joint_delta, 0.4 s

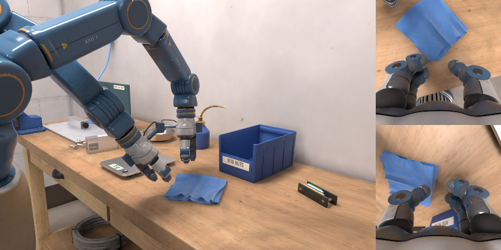R joints 27 48 -14 75 -17 55 -21, 439 -501 75, -18 -3 -98, 98 -7 -18, 25, tips 0 -25 116, 15 23 117, -15 23 118. L joints -57 80 15 81 91 -20 -3, 271 -436 83, 25 -53 -81, -81 -57 12, 31, tips 0 27 116, 15 -26 117, -15 -26 117. Torso joints 282. Camera -481 -541 385, 97 4 -23, 4 -100 0

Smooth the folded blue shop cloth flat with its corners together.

R495476492557497447522501t500499500i500500500m500500500 L507513526475536468274500t500500500i500500500m500500500
